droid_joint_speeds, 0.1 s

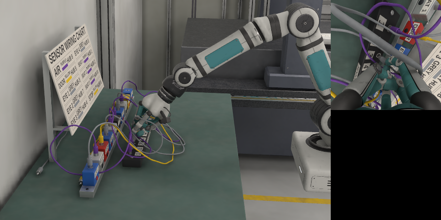R joints -9 17 104 2 19 35, 719 105 76, 62 11 -78, 71 -49 50, 22, tips 0 23 110, 10 -2 145, -16 -18 81, -4 9 145, -24 -7 147. Torso joints 510. Base. Camera 475 1664 738, 9 -93 -35, -100 -10 2

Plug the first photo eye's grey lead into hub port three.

[0.00, 0.01, 0.06, 0.02, -0.07, -0.02, 0.88, 0.000, 0.000, 0.000, 0.000, 0.000, 0.000, 0.000, 0.000, 0.000, 0.000, 0.000, 0.000, 0.000, 0.000, 0.000, 0.000, 0.000, 0.000, 0.00]
